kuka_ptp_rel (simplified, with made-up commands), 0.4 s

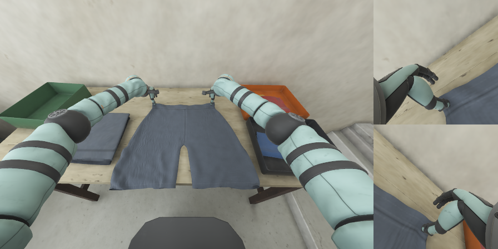R joints 80 27 -57 41 62 -59 59, 753 -145 848, 8 6 -100, 99 -8 8, 51, tips 13 7 104, 18 71 105, 3 71 105. L joints 82 35 -69 44 77 -48 55, 755 188 847, 9 -17 -98, -99 -9 -7, 51, tips 13 -7 104, 18 -72 105, 3 -71 105. Torso joints 201. Base. Head 0 40. Camera 170 0 1320, 64 0 -77, 0 -100 0

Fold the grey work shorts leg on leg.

R: PTP_REL {A1 -5.05, A2 13.01, A3 -0.27, A4 22.67, A5 -1.15, A6 -0.60, A7 6.88}
R: GRIP(51.8)
L: PTP_REL {A1 -1.77, A2 12.90, A3 -2.56, A4 20.97, A5 -7.16, A6 1.69, A7 10.00}
